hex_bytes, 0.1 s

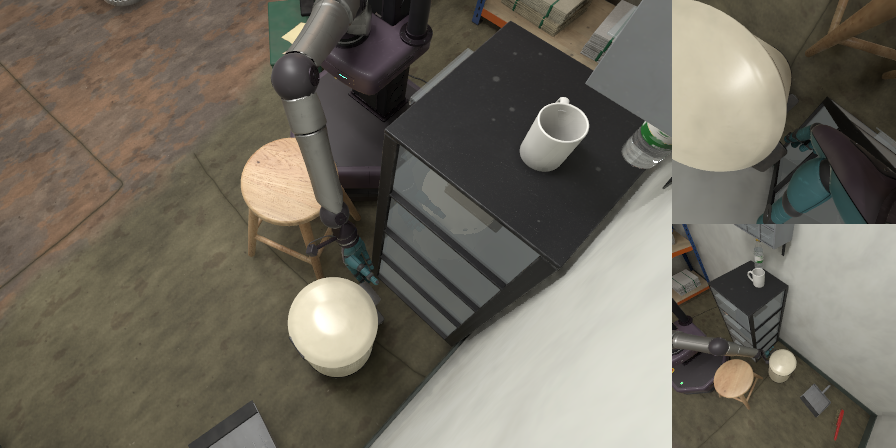R 44 1182 345, 61 34 -72, -22 94 26, 96, tips 15 -12 123, 21 106 124, 4 106 125, -13 107 122, -28 104 102. Camera 1565, -4 91 40, 100 4 0

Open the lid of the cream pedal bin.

8157DB840800800800000800800800800800800800800800800800800800800800
